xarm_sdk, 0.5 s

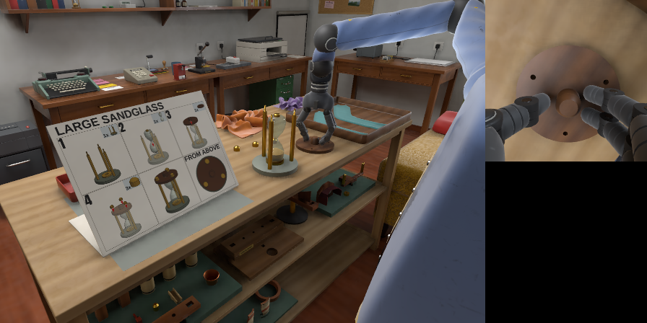R 638 -424 36, 0 0 -100, -92 -38 0, 40, tips 0 -31 176, 15 31 178, -15 31 178. Base. Camera 24 578 493, 63 -64 -44, -71 -70 -1
arm.set_servo_cartesian([637.9, -424.2, 36.5, 179.9, 0.0, -67.6])
arm.set_gripper_position(221)
arm.move_thumb(0.0, -31.4, 176.4)
arm.move_index(15.2, 30.7, 177.6)
arm.move_middle(-15.2, 30.6, 178.0)
base.move(0.0, 0.0, 0.0)

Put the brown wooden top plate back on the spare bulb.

arm.set_servo_cartesian([637.9, -424.4, 36.1, 179.9, 0.0, -67.6])
arm.set_gripper_position(159)
arm.move_thumb(0.0, -25.3, 176.4)
arm.move_index(15.2, 25.1, 177.6)
arm.move_middle(-15.2, 23.7, 178.0)
base.move(0.0, 0.1, 0.0)
